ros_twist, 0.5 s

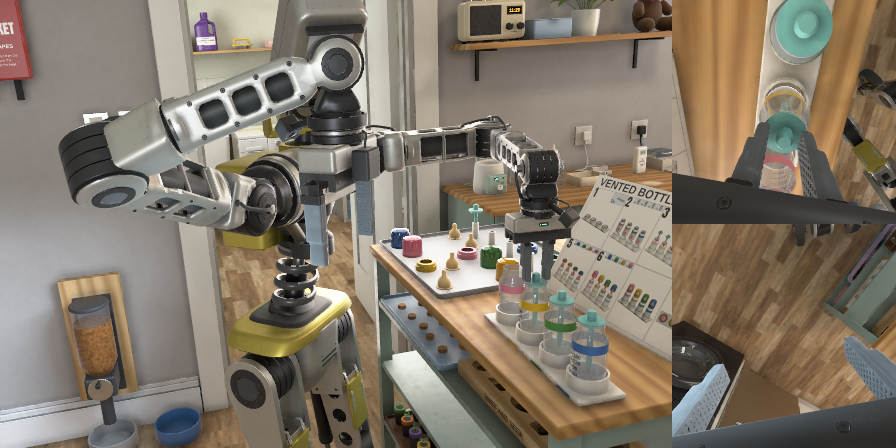R 304 -353 367, 0 0 -100, 0 100 0, 110. L 435 168 148, 0 0 -100, -81 -59 0, 29. Base. Camera 647 -977 598, -47 83 -28, 88 48 -6

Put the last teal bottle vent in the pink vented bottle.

right_twist: {linear: {x: 0.000, y: 0.000, z: 0.000}, angular: {x: 0.00, y: 0.00, z: 0.00}}
right_gripper: {position: 0.110}
left_twist: {linear: {x: -0.007, y: 0.014, z: 0.045}, angular: {x: 0.00, y: 0.00, z: 0.00}}
left_gripper: {position: 0.032}
cmd_vel: {linear: {x: 0.000, y: 0.000}, angular: {z: 0.000}}
